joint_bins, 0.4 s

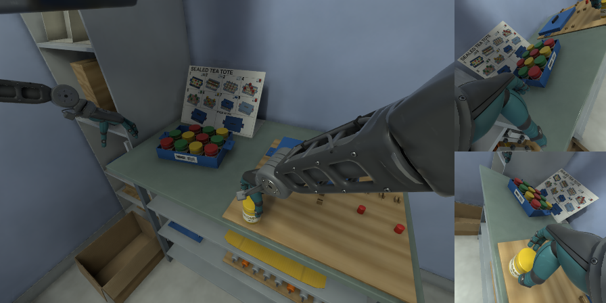R joints -58 49 -12 112 -9 -8 32, 141 -300 75, 0 0 -100, 87 50 0, 65, tips 15 8 124, 24 88 125, 6 88 125, -10 40 65. L joints -27 48 -20 111 45 -32 -23, 303 246 114, 0 0 -100, -71 71 0, 96, tips 15 12 123, 21 -106 124, 4 -106 125, -13 -107 122. Torso joints 610. Base. Camera -242 -350 532, 77 23 -59, 26 -97 -5

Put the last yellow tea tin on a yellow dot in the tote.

128 128 128 127 128 129 128 152 128 133 128 128 123 129 128 123 128 128 128 128 128 128 128 128 128 128 128 255 128 128 128 128 128 128 128 128 128 128 128 128 128 128 128 128
